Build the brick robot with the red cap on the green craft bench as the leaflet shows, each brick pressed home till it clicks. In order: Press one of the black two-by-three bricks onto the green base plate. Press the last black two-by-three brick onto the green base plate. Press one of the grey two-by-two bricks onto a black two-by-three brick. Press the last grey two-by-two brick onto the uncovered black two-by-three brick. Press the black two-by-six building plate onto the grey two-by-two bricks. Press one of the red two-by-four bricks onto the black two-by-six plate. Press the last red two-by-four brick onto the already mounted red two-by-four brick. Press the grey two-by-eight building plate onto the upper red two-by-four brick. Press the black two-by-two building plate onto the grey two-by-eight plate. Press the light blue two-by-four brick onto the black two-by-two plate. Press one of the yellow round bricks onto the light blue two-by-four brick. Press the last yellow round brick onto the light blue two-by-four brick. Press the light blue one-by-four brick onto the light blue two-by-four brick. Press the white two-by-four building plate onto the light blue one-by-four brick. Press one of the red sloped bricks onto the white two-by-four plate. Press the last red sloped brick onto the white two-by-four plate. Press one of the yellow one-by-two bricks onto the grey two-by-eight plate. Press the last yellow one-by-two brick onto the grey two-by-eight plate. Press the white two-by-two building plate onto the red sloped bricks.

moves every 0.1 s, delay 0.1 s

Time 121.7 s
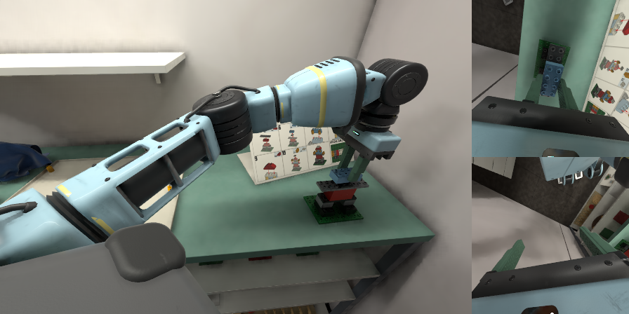C536 R579526196500600499429501571110e586501125 L571572335500600500487500599031e496534327 E545535

hold
hold
hold
L501502500
L501504501
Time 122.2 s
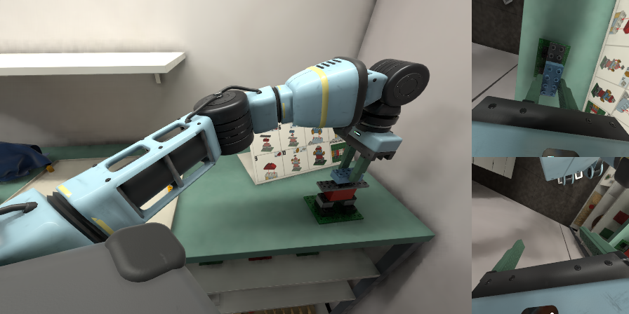C536 R579526196500600499429501571110e586501125 L571572335500600500487500599031e496534327 E545535

L501504501
L500503500
L500503500
L500503500
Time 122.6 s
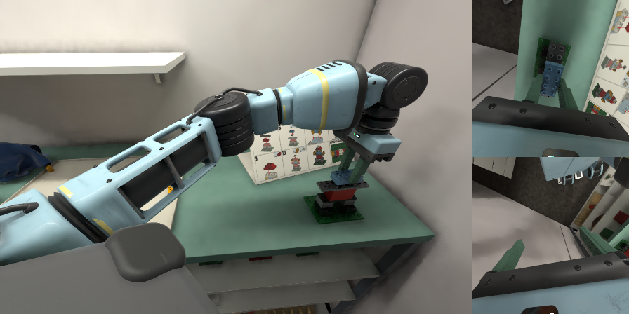C536 R579526196500600499429501571110e586501125 L572574335500600500487500599031e496535327 E545535

L500503500
L500505500
L500509500
L500512500
L500513500
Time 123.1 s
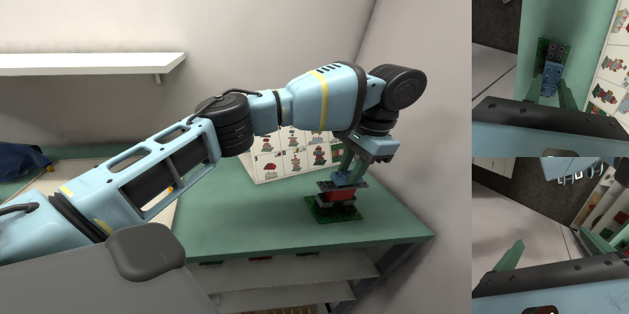C536 R579526196500600499429501571110e586501126 L572574335500600501487499599031e497536327 E545535

hold
L499508500
L499505500
hold
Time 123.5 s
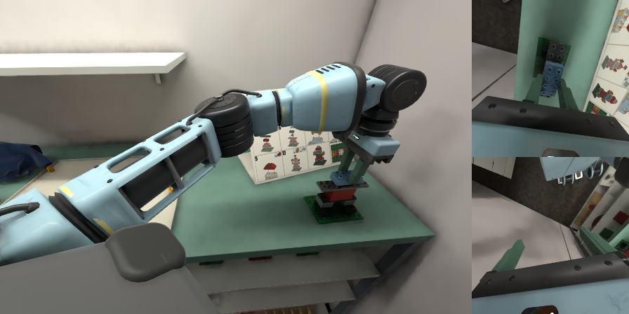C536 R579526196500600499429501571110e586501125 L572574335500600501487499599031e496536327 E545535

hold
L499501500
L499498500
hold
L500498499
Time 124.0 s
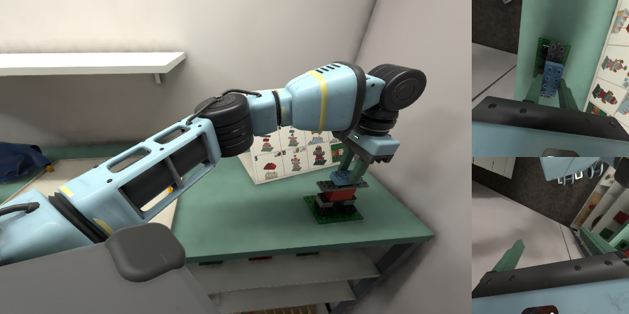C536 R579526196500600499429501571110e586501125 L571574335500600500487500599031e496536327 E545535

L500500499
L500502499
L500504500
L500504501
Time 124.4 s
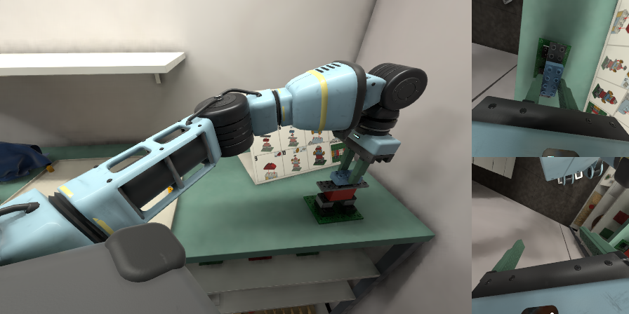C536 R579526196500600499429501571110e586501125 L571574335500600500487500599031e496536327 E545535

L500506500
L500510500
L500510500
hold
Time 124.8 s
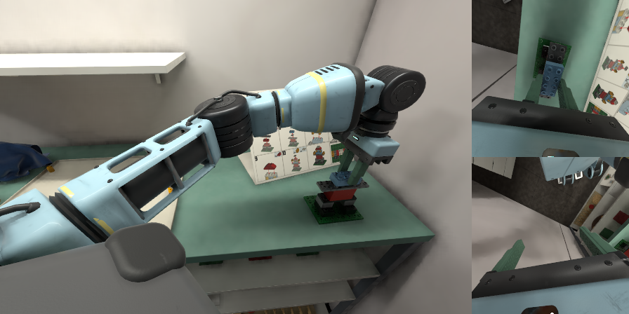C536 R579526196500600499429501571110e586501125 L572575335500600500487500599031e496536328 E545535

L500504500
L500500500
hold
hold
hold
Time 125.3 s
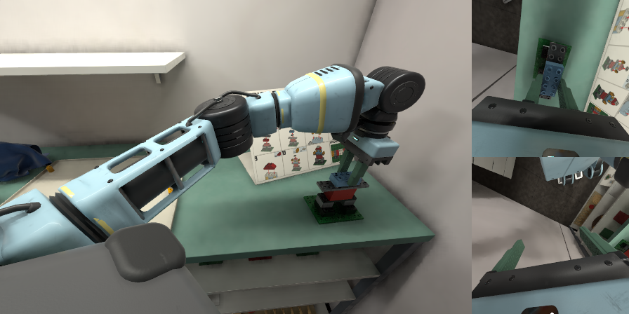C536 R579526196500600499429501571110e586501125 L571575335500600500487500599031e496537327 E545535

L500500500500500500515
L500500500500500500509
hold
hold
L498494501
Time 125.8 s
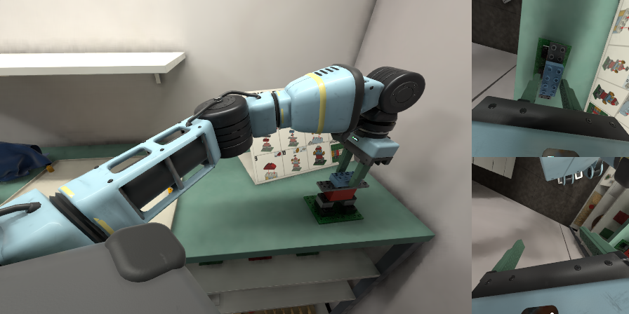C536 R579526196500600499429501571110e586501125 L571575335500600500487500599040e496537327 E545535

L494484501
L480483503e482490512
L460492506500498500500e461496525
L445503510500494500490e446505531
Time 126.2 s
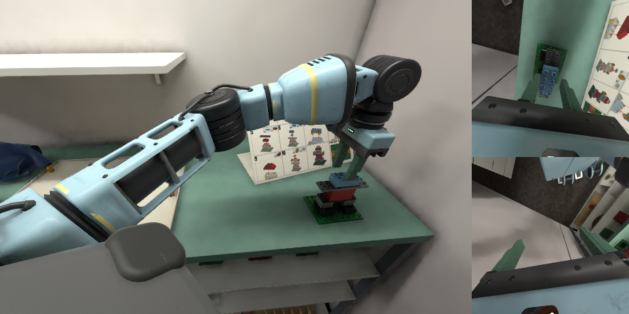C536 R579527196500600499429501571110e586501125 L565570336500600501486499599040e492534330 E545535

L438513510499489501500e439512529
L438519509499485501500
L438523509499482500500
L439525509500480500500
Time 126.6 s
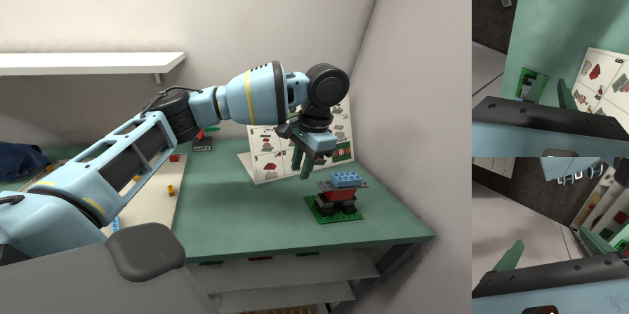C536 R579526196500600499429501571110e586501125 L540576340500600501469500595030e468538342 E545535

L439525509500478501500
L439524509499477501500e438509501
L440524509499476500500
L439522509500474500500
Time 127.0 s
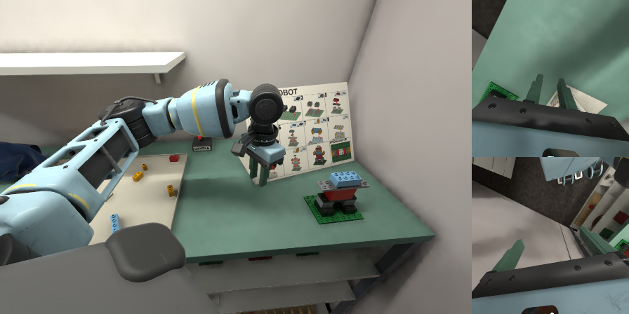C536 R579526196500600499429501571110e586500125 L510587345501600500437500577030e434545344 E545535

L438517509500473501500
L436511509500473501500
L436505509499473501500
L436501509500472500500
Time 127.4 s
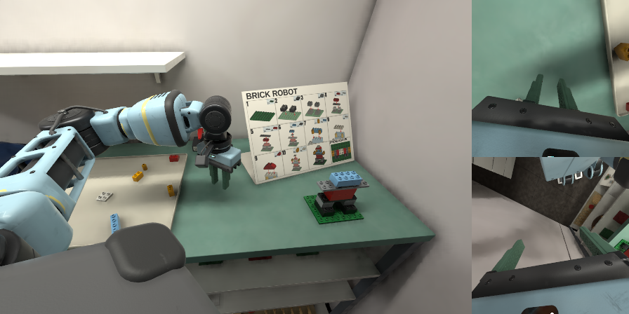C536 R579526196500600499429501571110e586500125 L487593348500600501414500550030e414547339 E545535

L436500510500471500500
L436499510500470501500
L436499510500470501500
L437500510500471501500
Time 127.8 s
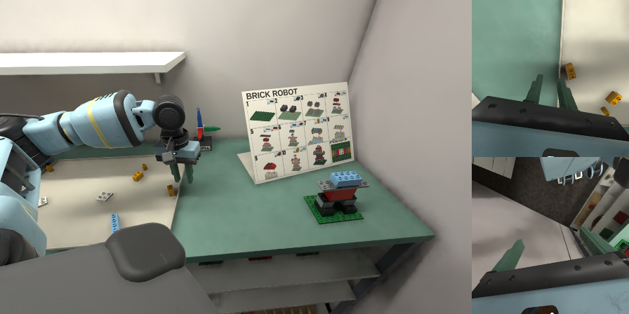C536 R579526196500600499429501571110e586500125 L455593353500600500400500503030e386545320 E545535

L437500510500471500500e466500460
L436500510500471500500
L436500510500471501500
L435500510500471501500
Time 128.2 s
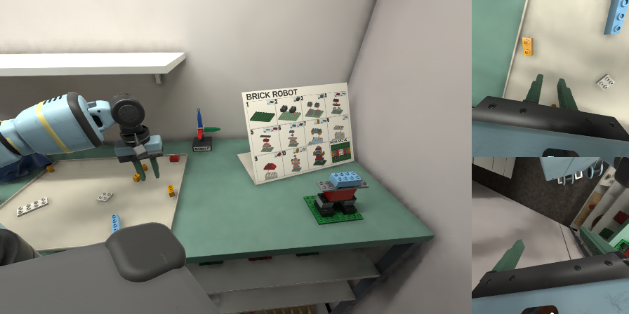C536 R579527196500600499429501571110e586501125 L428593358500600500408500460030e373545303 E545535

L436499510500472501500e484500469
L436500510500473501500e489502476
L436500510500474501500e492501481
L436500510501475501500
